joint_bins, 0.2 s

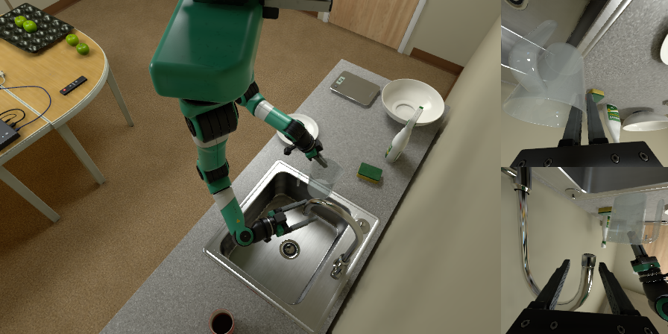R joints 53 -18 82 -93 84 64, 284 -177 231, 84 54 -9, -54 84 0, 56. L joints -34 -4 95 156 65 -127, 343 76 154, 57 6 -82, -21 98 -7, 7. Torso joints 600. Base. Camera 162 -689 1261, -8 54 -84, 99 15 0

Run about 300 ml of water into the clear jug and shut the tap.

147 127 129 120 145 127 178 128 128 128 128 128 128 0 128 128 128 128
